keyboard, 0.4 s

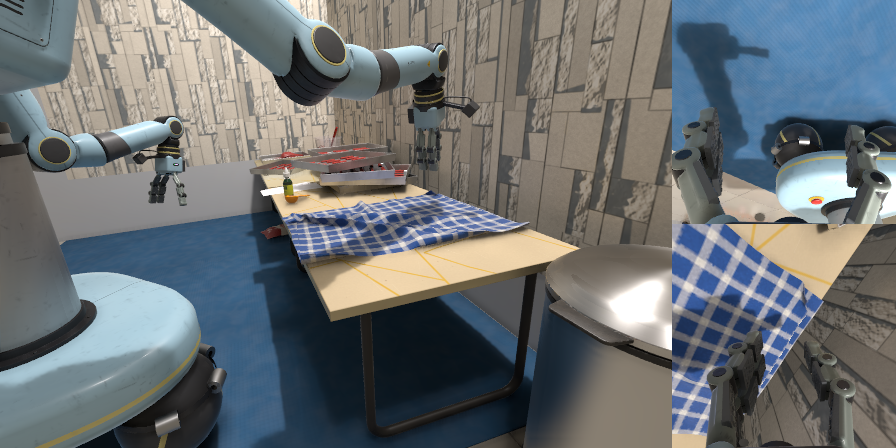R 228 140 835, 14 95 27, 56 -30 77, 40. L -531 240 1000, -11 97 -21, 88 0 -48, 104. Camera 582, -2 32 95, 100 7 0

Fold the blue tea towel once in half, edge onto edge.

R> d15 r4 w52 i3 q6 l4 x3
